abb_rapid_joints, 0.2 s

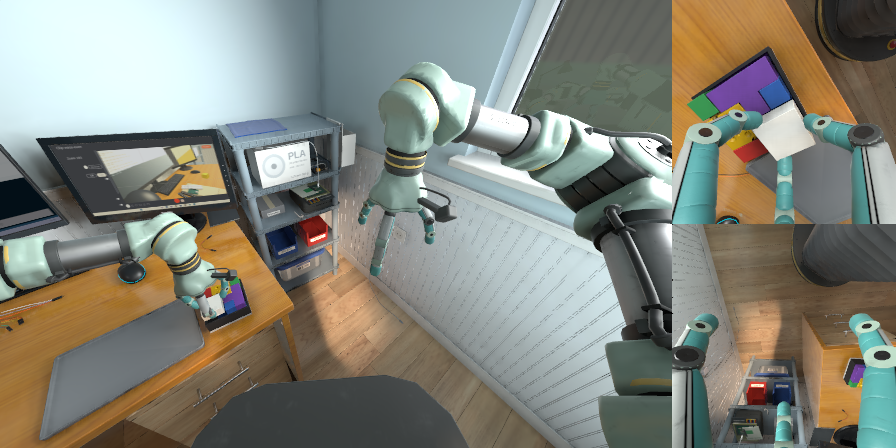R joints 105 33 -79 109 -119 131 122, 433 -131 315, 0 0 -100, 0 100 0, 142, tips 0 -82 147, 71 41 147, -71 41 147. L joints 93 54 -107 106 -118 89 -128, 470 304 79, -1 -1 -100, -89 -45 1, 52, tips 0 32 146, 30 -17 146, -31 -17 146. Torso joints 314. Base. Camera 112 -5 611, 79 -5 -62, -7 -100 0
T_ROB_R: MoveAbsJ [105.0,32.7,-78.7,108.6,-118.9,130.7,122.1], vmax, fine, tool0;
T_ROB_R: g_MoveTo 142.1;
T_ROB_R: Set_thumb [0.0,-81.8,146.7];
T_ROB_R: Set_index [70.7,40.8,146.7];
T_ROB_R: Set_middle [-70.7,40.8,146.7];
T_ROB_L: MoveAbsJ [92.9,54.2,-107.5,105.6,-118.3,89.1,-128.0], vmax, fine, tool0;
T_ROB_L: g_MoveTo 51.6;
T_ROB_L: Set_thumb [0.0,31.6,145.9];
T_ROB_L: Set_index [30.4,-16.8,146.4];
T_ROB_L: Set_middle [-30.8,-16.7,146.4];
Set_torso [313.9];
Set_base [0.0,0.0,0.0];

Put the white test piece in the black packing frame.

T_ROB_L: MoveAbsJ [92.1,53.7,-107.5,104.9,-118.5,88.3,-127.7], vmax, fine, tool0;
T_ROB_L: g_MoveTo 37.0;
T_ROB_L: Set_thumb [0.0,23.9,143.6];
T_ROB_L: Set_index [17.4,-11.4,143.0];
T_ROB_L: Set_middle [-17.9,-10.8,142.7];
